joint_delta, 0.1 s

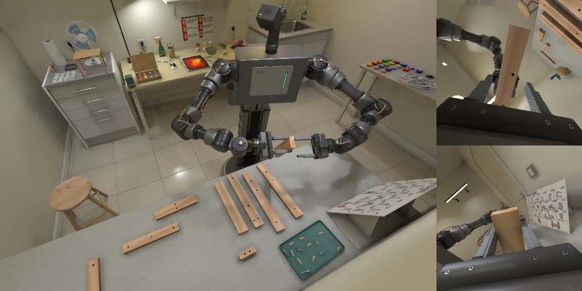R joints 62 37 -64 102 -23 26 -83, 536 -8 361, 0 100 0, 87 0 -49, 47. L joints 61 48 -78 106 -10 31 95, 503 66 302, 0 -100 0, 87 0 -49, 68. Torso joints 786. Base. Camera 1102 -324 975, -69 2 -73, 5 100 -2

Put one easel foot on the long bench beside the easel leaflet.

R500500500500500501501490 L499482500501498481499500 B500500500
